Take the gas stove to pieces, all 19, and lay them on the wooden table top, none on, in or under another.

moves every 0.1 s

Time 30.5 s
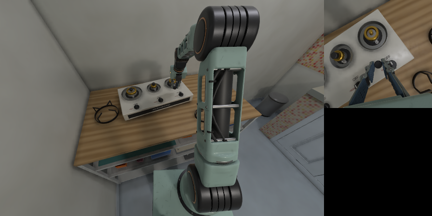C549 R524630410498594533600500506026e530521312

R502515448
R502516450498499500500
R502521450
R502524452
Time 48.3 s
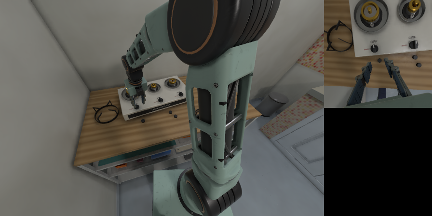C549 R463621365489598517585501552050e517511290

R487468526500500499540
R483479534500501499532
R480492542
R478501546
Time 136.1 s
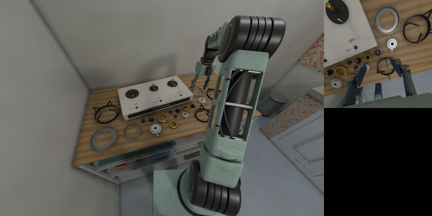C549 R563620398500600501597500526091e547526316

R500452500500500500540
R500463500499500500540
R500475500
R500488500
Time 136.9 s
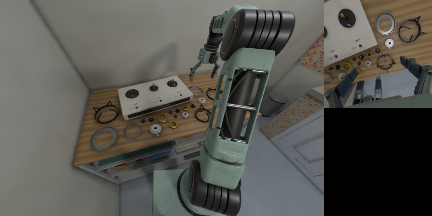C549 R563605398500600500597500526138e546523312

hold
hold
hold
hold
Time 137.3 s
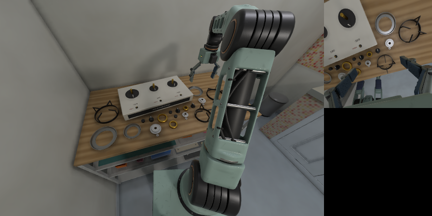C549 R563605398500600500597500526138e546523312

done
